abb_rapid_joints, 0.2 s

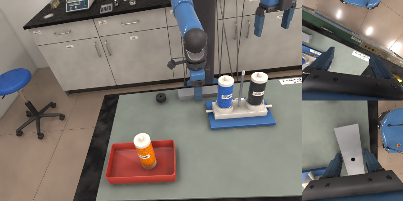R joints 11 19 68 0 -87 -85, 541 -304 23, 0 0 -100, -96 28 0, 59. L joints -27 26 89 0 -115 27, 518 -12 196, 0 0 -100, 0 100 0, 94. Torso joints 816. Camera 1149 -540 594, -74 7 -67, 24 96 -17
T_ROB_R: MoveAbsJ [10.9,18.9,68.2,0.2,-87.0,-84.6], vmax, fine, tool0;
T_ROB_R: g_MoveTo 59.1;
T_ROB_L: MoveAbsJ [-27.5,25.7,89.3,0.0,-115.0,27.5], vmax, fine, tool0;
T_ROB_L: g_MoveTo 94.0;
Set_torso [815.9];

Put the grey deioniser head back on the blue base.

T_ROB_R: MoveAbsJ [10.8,18.7,68.8,0.2,-87.3,-84.5], vmax, fine, tool0;
T_ROB_R: g_MoveTo 19.1;
